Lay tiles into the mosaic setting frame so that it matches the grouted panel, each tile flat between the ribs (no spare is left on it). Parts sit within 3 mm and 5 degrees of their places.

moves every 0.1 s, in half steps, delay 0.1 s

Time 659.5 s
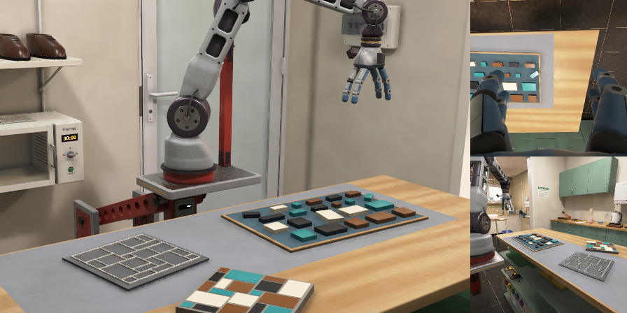C513 R599567742500600500579500561126t518426647i518574647m482574647r482426647e506486745

hold
R499502499500502500500t500504500i500496500m500496500r500504500
R500506497500506500500t500507500i500493500m500493500r500507500
R497514494500512500500t500510500i500490500m500490500r500510500
R496522493500518500500t500510500i500490500m500490500r500510500
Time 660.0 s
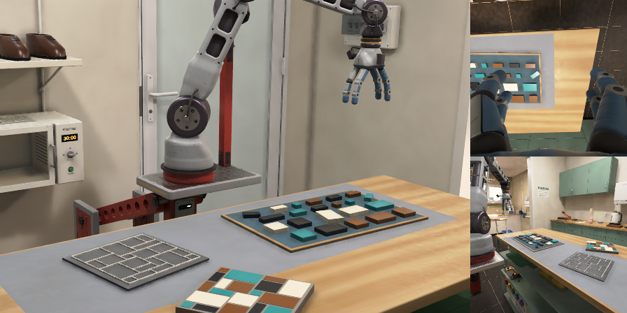C513 R599568742500600500581500558121t518431647i518568647m482568647r482432647e506486745

R495528489500524500500t500509500i500489500m500489500r500511500
R495534486500528500500t500507500i500489500m500489500r500511500
R493538484500532500500t500505500i500489500m500489500r500511500
R491540484500534500500t500505500i500489500m500489500r500511500
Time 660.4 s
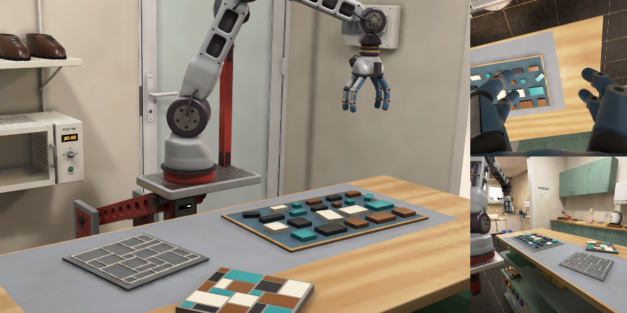C513 R597575739500600500592500539095t518443647i518554647m482554647r482446647e507487744

R489542483500536500500t500506500i500489500m500489500r500511500
R492540483500536500500t500507500i500489500m500489500r500511500
R494540481500536500500t500508500i500489500m500489500r500511500
R492540483500536500500t500509500i500489500m500489500r500511500
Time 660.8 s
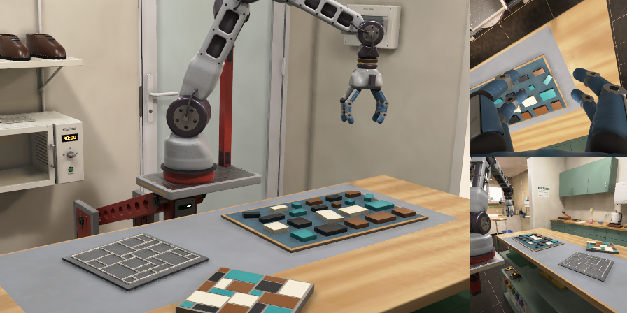C513 R595584735500600500599500514074t518451647i518541647m482541647r482459647e508487743

R492540483500536500500t500509500i500488500m500488500r500512500
R492542483500536500500t500509500i500488500m500488500r500512500
R494542481499536499500t500509500i500494500m500494500r500506500
R492540483499534499500t500510500i500495500m500495500r500505500
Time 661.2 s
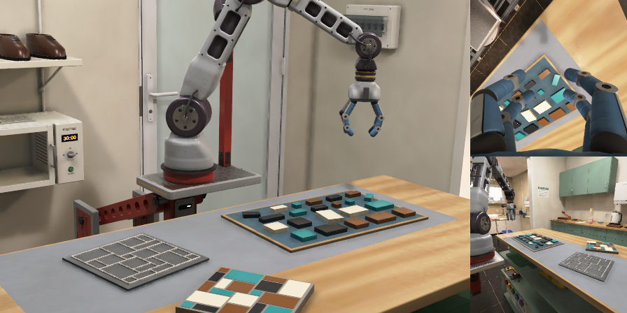C513 R594592732500600500599501490053t518461647i518530647m482529647r482471647e509488741

R492540483500534500500t500510500i500496500m500496500r500504500
R492540480500536500500
R492540480500536500500t500509498i500485496m500485496r500515496
R492540483500536500500t500502500i500499500m500499500r500501500
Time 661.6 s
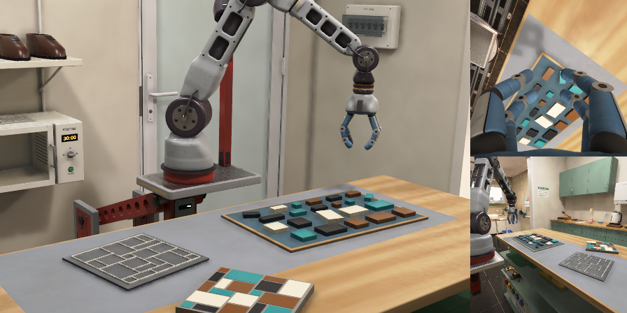C513 R592601728500600500593500464038t518471647i518525647m482525647r482475647e512489740

R492542483500536500500t500502500i500499500m500499500r500501500
R492542483500536500500t500501500i500506501m500506501r500494501
R492542483500534500500t500502500
R492540483500534500500
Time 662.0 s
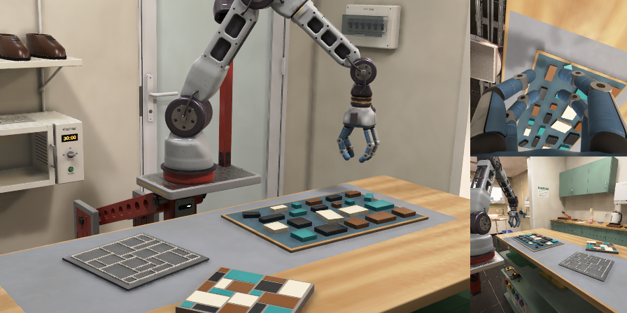C513 R591610724500600500581500441032t518475646i518523646m482523646r482477646e515491737

R492538483500534500500
R493536484499532499500
R495530489499526499500
R495522491500518500500
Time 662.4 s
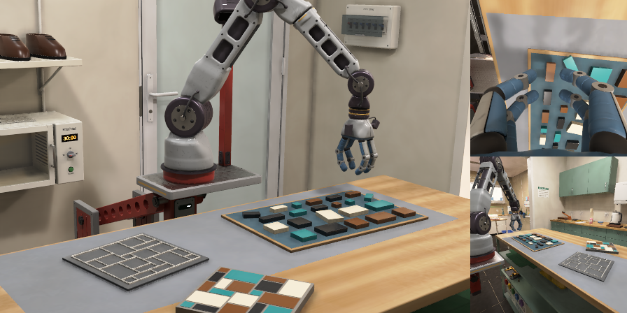C513 R589618720500600500563500422033t518476647i518524646m482524646r482476646e519494735

R497514494500512500500
R497508497500508500500
hold
hold
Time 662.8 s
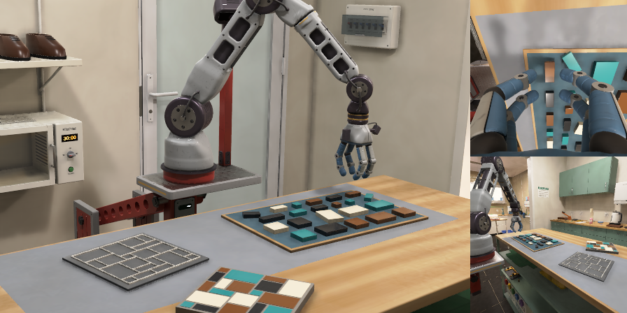C513 R588620720500600500557500418033t518476647i518524646m482524646r482476646e520494734

R501500499
R501506499
R500512500
R500520500
R500528497
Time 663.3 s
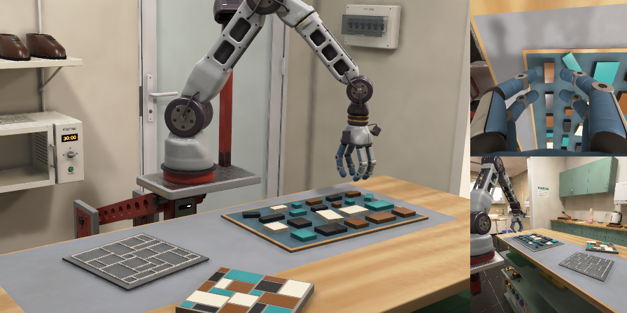C513 R589622719500600500558500418033t518476647i518524646m482524646r482476646e521495734

R500538497
R501540499
R500536500
R500528500
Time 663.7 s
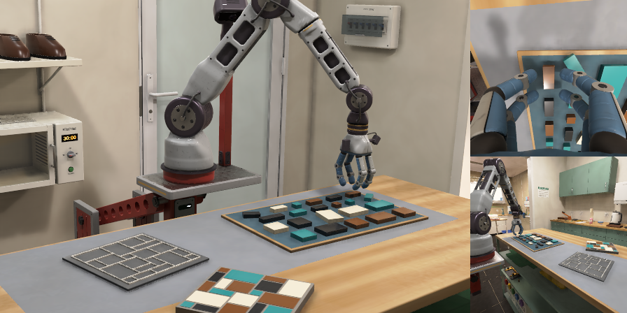C513 R589629719500600500558500418033t518476647i518524646m482524646r482476646e525498733

R500518500
R500510500
hold
R500502500
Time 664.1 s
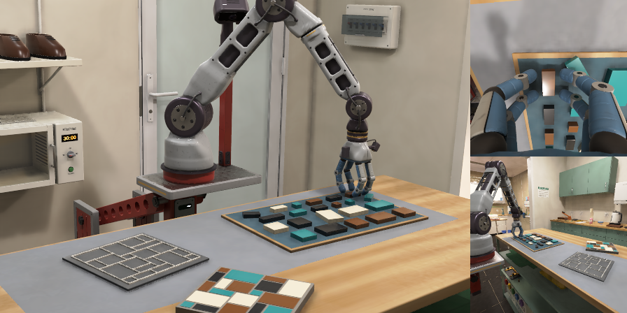C513 R589633719500600500558500418032t518476647i518524646m482524646r482476646e528500732

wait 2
Rt500502500i500499500m500499500r500501500
Rt500505500i500496500m500496500r500504500
hold
Rt500505500i500496500m500496500r500504500
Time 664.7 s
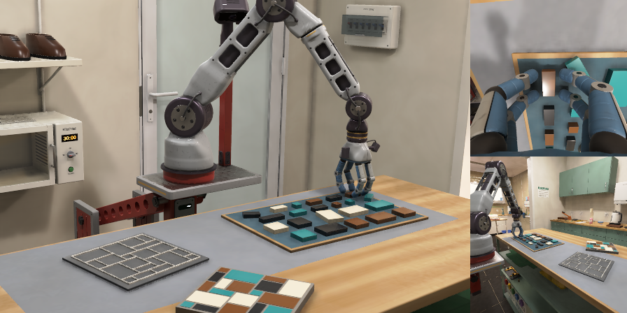C513 R589633719500600500558500418026t518480647i518521646m482522646r482478646e528500732

Rt500505500i500496500m500496500r500504500
Rt500505500i500496500m500496500r500504500
Rt500505500i500496500m500496500r500504500
Rt500502500i500496500m500496500r500504500
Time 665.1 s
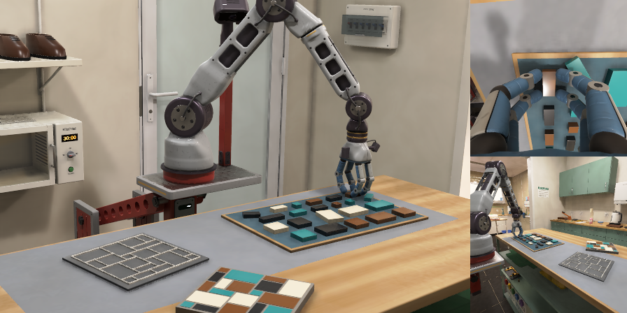C513 R589633719500600500558500418018t518484647i518518646m482518646r482482646e528500732

Rt500499500i500501500m500496500r500504500
Rt500502499i500499500m500499500r500501500
Rt500506498i500494498m500495498r500505498
Rt500510497i500488496m500490496r500510496
Rt500510496i500487495m500488495r500512495
R500500500t500506498i500492497m500492497r500507497
R500498500i500492497m500493498r500506498
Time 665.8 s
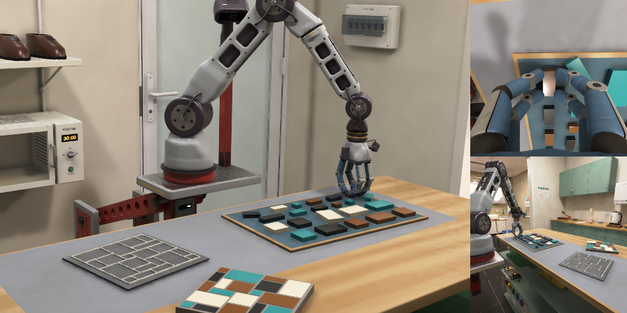C513 R589633719500600500558500418014t518487646i518516646m482515646r482486645e527500732

R500496500r500505499
R500492500t500502499i500494498m500494498r500506498
R500486500t500504499i500493498m500493498r500507498
R500478500t500505498i500492497m500492497r500508497
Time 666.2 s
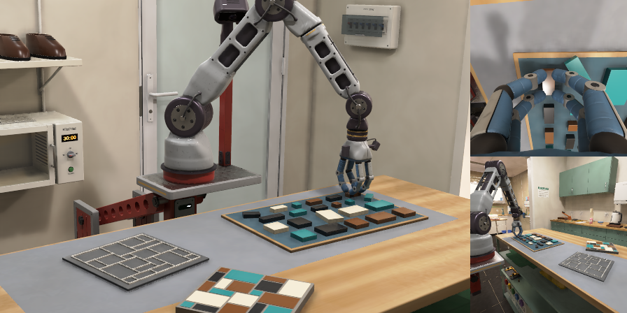C513 R589632719500600500558500418006t518490645i518512645m482512645r482488645e526499733

R500474500i500492497m500491496r500509496
R500476500
R500482500i500492497
R500490500
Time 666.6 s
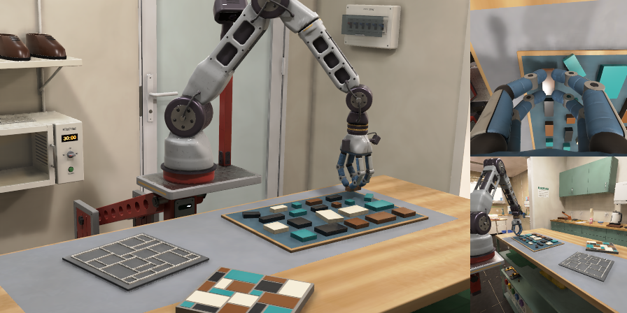C513 R589627719500600500558500418006t518490645i518512645m482512645r482488645e524497733

hold
hold
R500504500
R500510500
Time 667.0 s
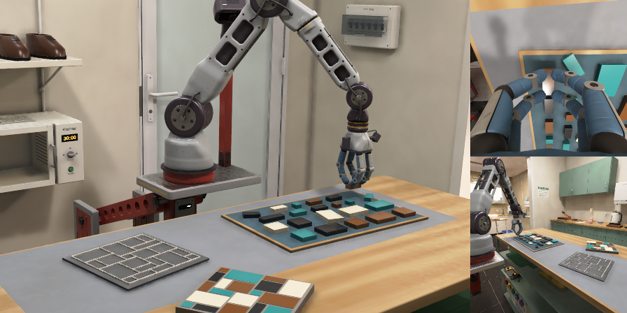C513 R589626719500600500558500418005t518490645i518511645m482512645r482488645e523497733

R499518499
R499524499
R501524499
R501520499
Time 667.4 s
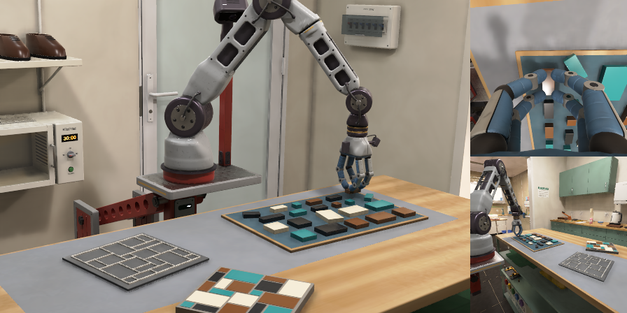C513 R589630719500600500558500418005t518490645i518511645m482511645r482488645e525498733

R500512500
R500508500
hold
hold
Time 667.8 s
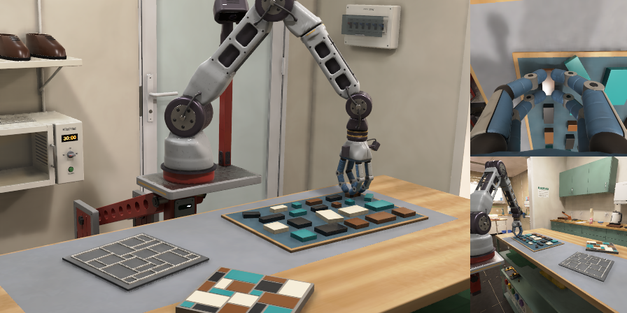C513 R589632719500600500558500418005t518491645i518511645m482511645r482488645e527499732

hold
Rt500504498i500494497m500494497r500507497
Rt500497500i500501500m500501500r500500499
Rt500490501i500509501m500508501r500492501
Rt500487502i500511502m500511502r500489502
Rt500487502i500511502
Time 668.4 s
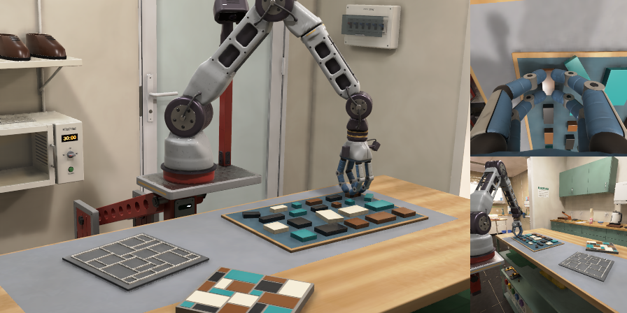C513 R589633719500600500558500418013t518485645i518515645m482515645r482485645e527500732

Rt500494501i500506501
hold
Rt500501500
hold
hold
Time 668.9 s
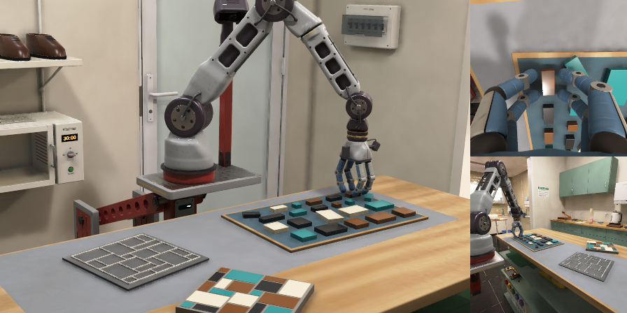C513 R589633719500600500558500418030t518477647i518523646m482522647r482477647e527500732

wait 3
R499504501
R499508501
R500508500
R501506499
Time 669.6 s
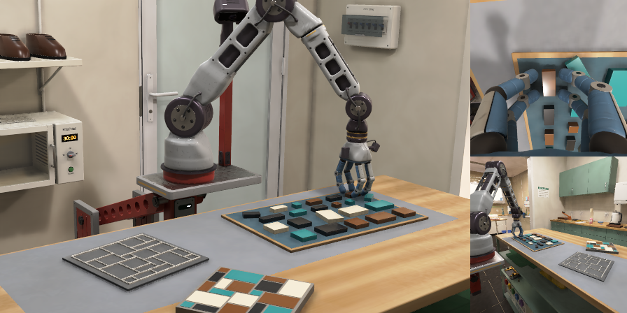C513 R589634719500600500558500418029t518477647i518523646m482522647r482477647e528500732

hold
hold
hold
Rt500504500i500497500m500496500r500504500
Rt500506500i500496500m500495500r500505500
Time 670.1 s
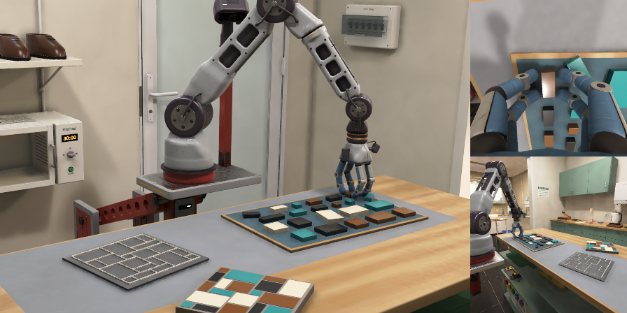C513 R589634719500600500558500418028t518478647i518522646m482522647r482478647e528500732

Ri500496500m500495500r500505500
Rt500501500i500499500m500499500r500501500
Rt500505498i500494498m500494498r500506498
Rt500508497i500490497m500489496r500511496
Rt500510496i500487495m500486495r500514495
hold
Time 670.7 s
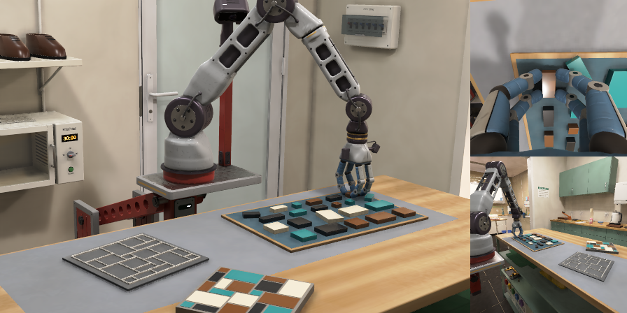C513 R589634719500600500558500418018t518484646i518518646m482517646r482483646e528500732

Ri500488496
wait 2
R500496500
R500492500
R500488500
R500484500
